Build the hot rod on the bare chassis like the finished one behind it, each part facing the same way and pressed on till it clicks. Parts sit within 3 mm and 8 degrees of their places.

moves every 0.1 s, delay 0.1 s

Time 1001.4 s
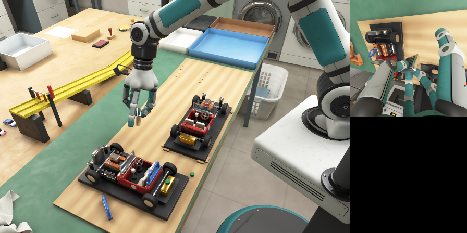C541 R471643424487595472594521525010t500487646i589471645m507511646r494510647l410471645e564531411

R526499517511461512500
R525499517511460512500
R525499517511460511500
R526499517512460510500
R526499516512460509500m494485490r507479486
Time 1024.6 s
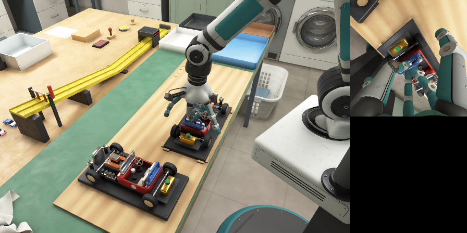C541 R514653426497600501544501590003t500490646i589471645m505507647r493508647l400467640e586520402

Rt498517489r510488490
Rt498517489
Rt498517489
Rt498517489
Rt498517489
R502502500t498517489
R502503500t498517489m489484487
R501502501t498517489
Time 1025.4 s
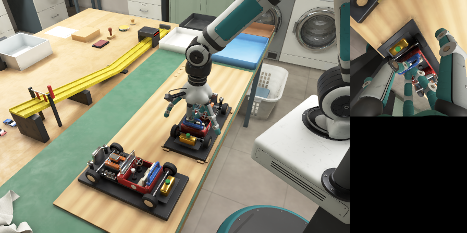C541 R514654426497600501544501590003t500490646i589471645m505507647r494507646l400467640e585520403

R501501501t498517489
Rt498517489
Rt498517489
Rt498517489
Rt498517489
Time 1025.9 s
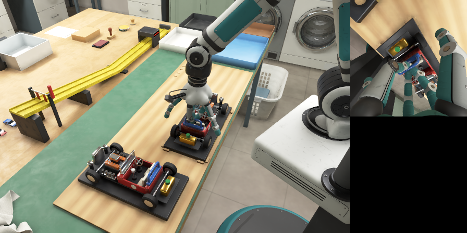C541 R514655427497600501544501590003t500490646i589471645m505507647r494507646l400467640e585521403

Rt499513492m492487491r508491493
R501499500t500505498m497496497r503497498
Rt500499500m500501500r500501500
hold
Rt500499499m500500499r500500499
Rm500500499r500500499
R501499500t500497499i503499499m502502499r499502499l498500499
Rt500495500i510497495m503504500r498503500l495498496
